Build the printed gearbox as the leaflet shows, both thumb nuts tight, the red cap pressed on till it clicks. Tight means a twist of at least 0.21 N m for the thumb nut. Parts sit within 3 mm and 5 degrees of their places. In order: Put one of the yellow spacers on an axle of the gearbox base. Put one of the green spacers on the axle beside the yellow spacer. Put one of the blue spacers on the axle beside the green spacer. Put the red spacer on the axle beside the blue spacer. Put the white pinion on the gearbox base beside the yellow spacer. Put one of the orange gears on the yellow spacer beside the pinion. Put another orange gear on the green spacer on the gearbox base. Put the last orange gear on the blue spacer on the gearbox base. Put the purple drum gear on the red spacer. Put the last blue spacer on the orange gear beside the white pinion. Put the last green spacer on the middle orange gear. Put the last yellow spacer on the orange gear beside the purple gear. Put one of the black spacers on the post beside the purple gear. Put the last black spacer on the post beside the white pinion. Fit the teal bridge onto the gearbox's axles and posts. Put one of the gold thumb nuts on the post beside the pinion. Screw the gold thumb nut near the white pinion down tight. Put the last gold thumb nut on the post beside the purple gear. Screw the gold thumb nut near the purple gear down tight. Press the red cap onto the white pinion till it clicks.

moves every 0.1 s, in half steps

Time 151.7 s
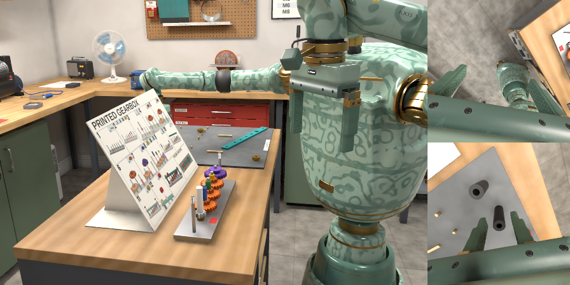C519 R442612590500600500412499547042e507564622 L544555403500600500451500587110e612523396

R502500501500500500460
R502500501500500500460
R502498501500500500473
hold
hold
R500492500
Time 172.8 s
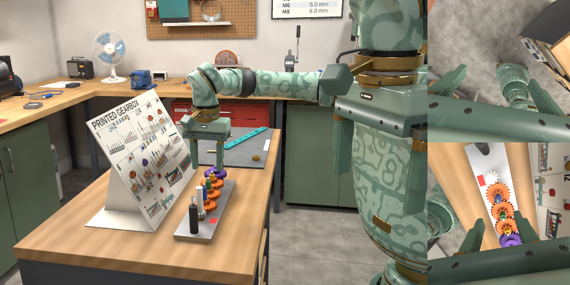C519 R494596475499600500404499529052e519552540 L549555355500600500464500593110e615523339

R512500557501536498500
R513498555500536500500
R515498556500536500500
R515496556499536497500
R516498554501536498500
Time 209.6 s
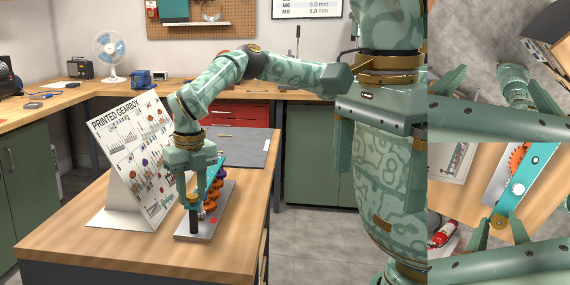C519 R485602443500600500581500559035e521534505 L549555356500600500464500593110e615523339

R500498500500388500500
R503498499500390500500
R502498501499390502500
R500500500500390500500
R502500501500390500500
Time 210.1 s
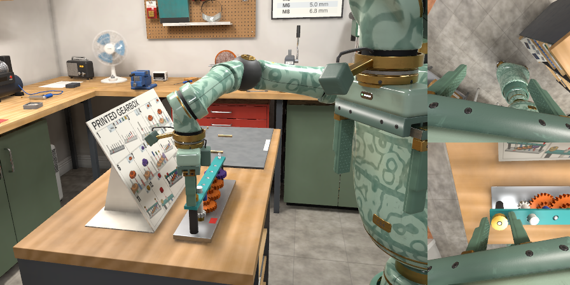C519 R485602443500600500489500599035e519541507 L549555356500600500464500593110e615523339

R502500501500390500500e497518505
R502498501500390500500
R502498501500390500500
R502500501500390500500
R500500500499390502500
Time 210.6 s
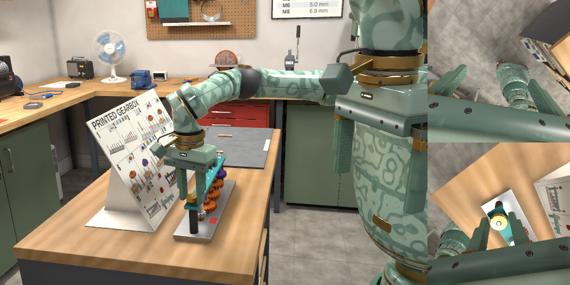C519 R486602443501600500408501540035e518548508 L549555355500600500464500593110e615523339

R500500500499390502500
R500500500502390501500
R501500498502390501500
R503498499500390500500
R502498501500390500500
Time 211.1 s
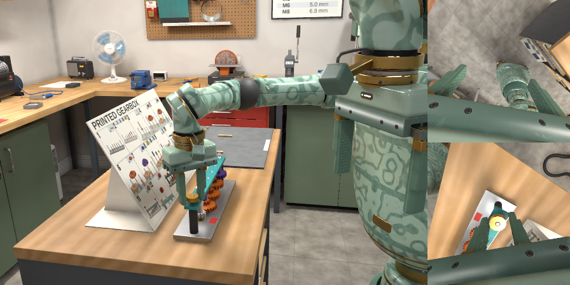C519 R486602443500600500419500441035e518555508 L549555355500600500464500593110e615523339

R501500503500390500500
R500500500500392500500
R500500500500392500500
R502500501499390502500
R502498501499390502500
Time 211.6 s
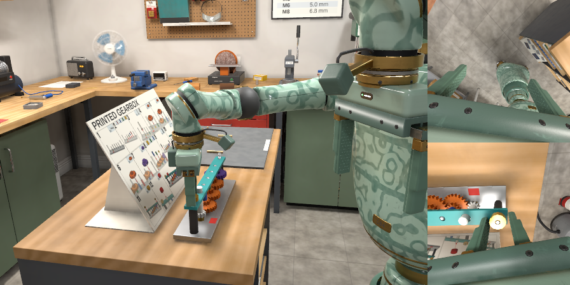C519 R486602443500600500510500400035e518562506 L549555355500600500464500593110e615523339

R500498500500390500500
R500500500500390500500
R500500500500390500500
R502500501500390500500
R502500501500398500500
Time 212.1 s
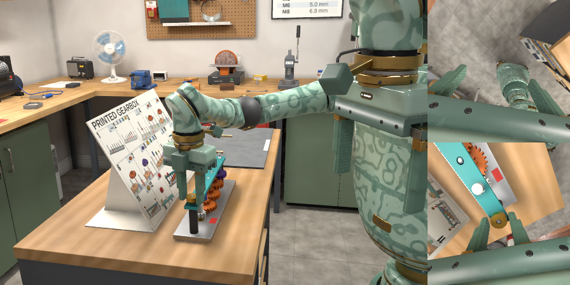C519 R485602443500600500591500458035e519568504 L549555355500600500464500593110e615523339

R502500501499436502500
hold
R500498500500498500500
R500498500500500500465
hold
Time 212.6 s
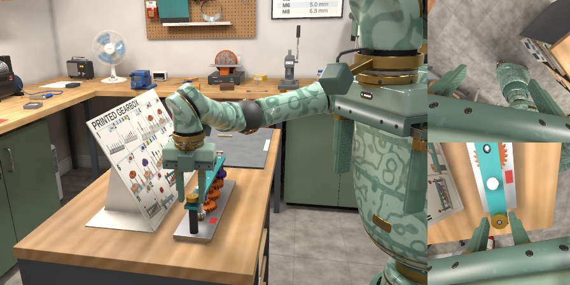C519 R485602443500600500599500486033e520570503 L549555355500600500464500593110e615523339

hold
hold
R499498502502510501500
R499498502502548501500
R499498502500588500500
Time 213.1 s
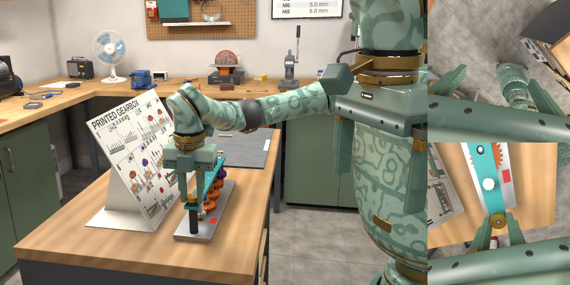C519 R486602443500600500596500471026e520569503 L549555355500600500464500593110e615523339

R499498502500606500500
R499498502500610500500
R502498501500610500500
R502498501500610500500
R503498499500610500500
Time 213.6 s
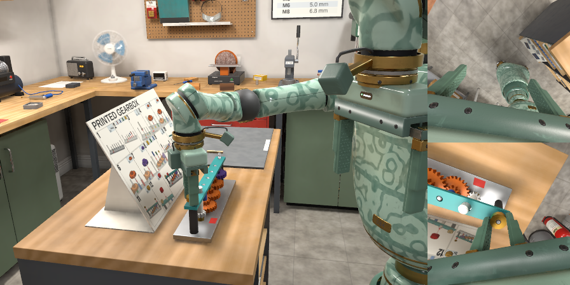C519 R485602443500600500525500403026e518562506 L549555356500600500464500593110e615523339

R503498499500610500500
R503498499500610500500
R504498497500610500500
R504498497500610500500
R504498497500610500500
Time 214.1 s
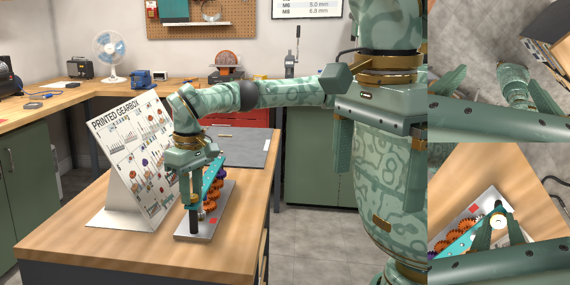C519 R485603444500600500429500430026e517555508 L549555356500600500464500593110e615523339

R503498495500610500500
R503498495498610499500
R501498494498610499500
R501498494500610500500
R498498495500610500500
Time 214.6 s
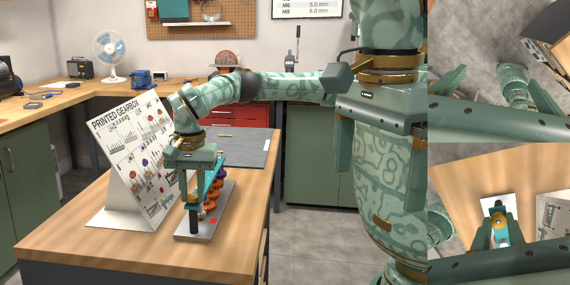C519 R486603444500600500404500526026e518549508 L549555356500600500464500593110e615523339

R498496495500610500500
R498496495499610502500
R497498496499610502500
R499496497499610502500
R501496498497610501500
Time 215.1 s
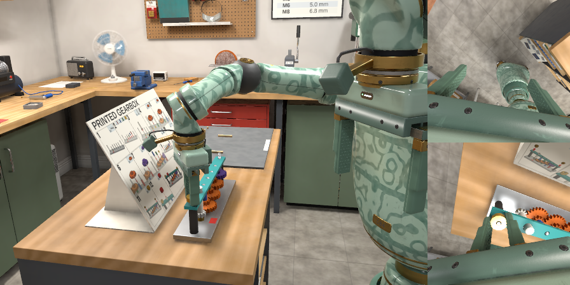C519 R485603443500600501474500597025e519542507 L549555355500600500464500593110e615523339

R501496498499608502500
R501496498500608500500
R501496498500610500500e510466490
R501496498499610502500
R501496498500610500500
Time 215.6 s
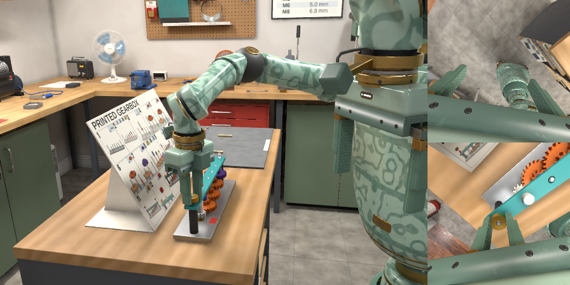C519 R485603444500600500570500571025e521534506 L549555356500600500464500593110e615523339

R499496497500602500500
R499496497500564500500
hold
hold
R498496499502500501500
